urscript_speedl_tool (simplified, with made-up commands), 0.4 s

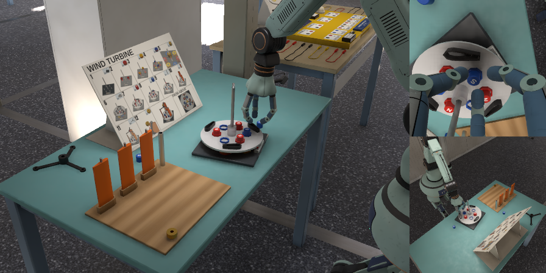R 159 611 1168, -9 100 0, 6 1 -100, 28, tips 0 -22 147, 19 11 147, -19 11 146. Base. Camera 713, 0 50 86, 100 0 0

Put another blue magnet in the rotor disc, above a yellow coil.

speedl(in_tool([0.023, -0.009, -0.012, 0.00, 0.00, 0.00]), a=5)
rq_move(205)
set_thumb([0.000, 0.000, 0.000])
set_index([0.000, 0.000, 0.000])
set_middle([0.000, 0.000, 0.000])
set_base([0.000, 0.000, 0.000])
